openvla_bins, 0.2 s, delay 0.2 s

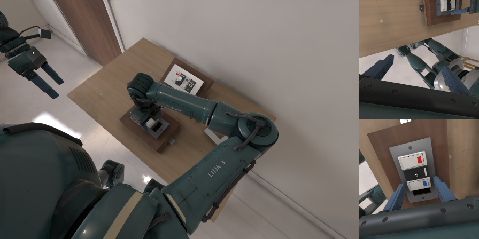R -107 5 642, -2 44 90, 62 -70 36, 64. L -404 -107 551, 36 68 64, 40 51 -76, 110. Base. Camera 647, 2 -44 -90

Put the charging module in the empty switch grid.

128 126 124 128 128 128 148 128 128 128 128 128 128 255 128 128 128
